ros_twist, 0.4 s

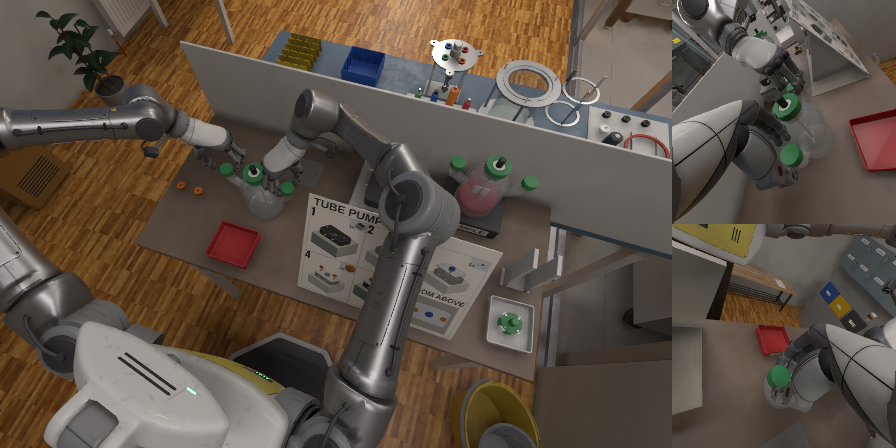R 563 85 153, -1 0 -100, -75 66 0, 27, tips 15 28 134, 25 72 135, 7 70 135, -11 47 60. L 560 260 167, -1 0 -100, -42 91 1, 44, tips 14 -20 134, 26 -81 136, 7 -81 135, -11 -44 71. Base. Camera 185 -205 931, 38 16 -91, 35 -94 -2

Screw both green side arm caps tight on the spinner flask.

right_twist: {linear: {x: 0.000, y: -0.001, z: 0.000}, angular: {x: 0.00, y: 0.00, z: 0.00}}
right_gripper: {position: 0.012}
right_thumb: {thumb_x: 0.000, thumb_y: 0.000, thumb_z: 0.000}
right_index: {index_x: 0.000, index_y: 0.000, index_z: 0.000}
right_middle: {middle_x: 0.000, middle_y: 0.000, middle_z: 0.000}
right_ring: {ring_x: 0.000, ring_y: 0.000, ring_z: 0.000}
left_twist: {linear: {x: -0.002, y: -0.002, z: 0.001}, angular: {x: -0.01, y: 0.00, z: 1.16}}
left_gripper: {position: 0.044}
left_thumb: {thumb_x: 0.000, thumb_y: 0.000, thumb_z: 0.000}
left_index: {index_x: 0.000, index_y: 0.000, index_z: 0.000}
left_middle: {middle_x: 0.000, middle_y: 0.000, middle_z: 0.000}
left_ring: {ring_x: 0.000, ring_y: 0.000, ring_z: 0.000}
cmd_vel: {linear: {x: 0.000, y: 0.000}, angular: {z: 0.000}}
